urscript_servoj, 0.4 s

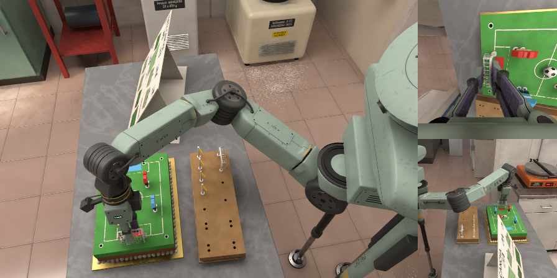R joints 28 109 -80 85 -62 93 43, 723 212 119, -7 19 -98, 32 -92 -20, 15. Torso joints 616. Base. Camera 461 481 907, 12 -60 -79, -98 -20 0
servoj([0.4855, 1.9110, -1.3974, 1.4905, -1.0876, 1.6225, 0.7482])
rq_move(223)
set_torso([0.616])
set_base([0.000, 0.000, 0.0000])

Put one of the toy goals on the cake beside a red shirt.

servoj([0.4924, 1.8978, -1.4072, 1.5071, -1.0987, 1.6073, 0.7495])
rq_move(235)
set_base([0.000, 0.000, 0.0001])
